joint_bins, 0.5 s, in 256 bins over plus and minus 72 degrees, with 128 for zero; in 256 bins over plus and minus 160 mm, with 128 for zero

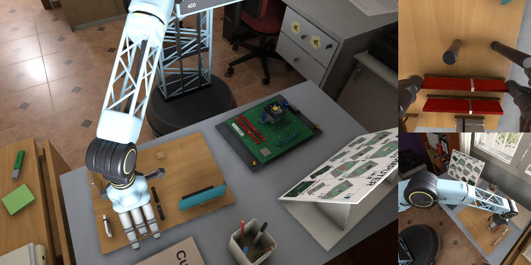R joints 32 72 -12 50 13 59 -38, 784 -538 786, 0 0 -100, 100 -8 0, 126, tips 0 -76 176, 30 96 175, 0 74 179, -30 104 173. Torso joints 505. Camera 1146 -508 1552, -55 27 -79, 45 89 -1

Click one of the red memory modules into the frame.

128 125 128 129 128 130 128 186 128 128 128 128 126 129 128 128 128 128 123 130 128
